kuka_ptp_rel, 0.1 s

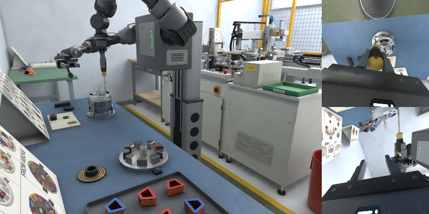R joints 72 53 -88 97 -13 55 64, 506 -152 240, -17 98 -6, -98 -17 0, 55. L joints 137 -9 -116 117 -40 27 -155, 363 -30 248, 1 1 -100, 21 98 1, 32. Torso joints 794. Base. Camera 595 1175 390, -40 -87 -30, -91 42 -1

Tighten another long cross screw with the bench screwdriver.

L: PTP_REL {A1 -0.50, A2 0.31, A3 0.80, A4 -0.13, A5 -1.16, A6 0.11, A7 8.12}
L: GRIP(0.2)
